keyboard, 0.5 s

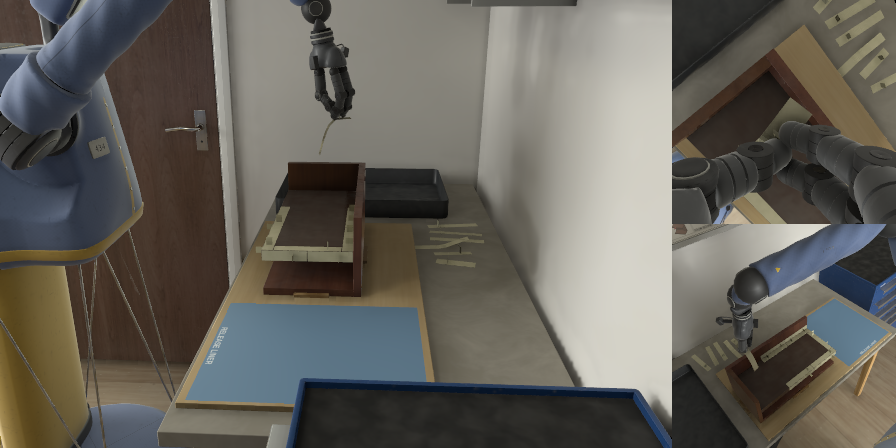R 0 287 1663, 19 98 -1, 68 -14 -72, 0, tips 0 -5 175, 15 5 177, -15 5 176. Base. Camera 649, 0 34 94, 100 0 0

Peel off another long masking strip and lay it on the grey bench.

> d67 f3 s45 i8 e33 l2 thumb 0 -1 1 middle 0 0 1
